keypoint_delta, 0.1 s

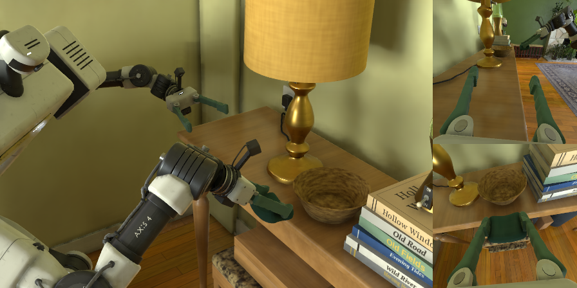R 122 671 947, 68 61 42, 52 0 -85, 71. L -34 685 1405, 60 7 -80, -80 15 -58, 124. Camera 1500, 0 48 87, 100 1 0

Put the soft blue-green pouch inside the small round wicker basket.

R529462522506502492498502498 L500500500
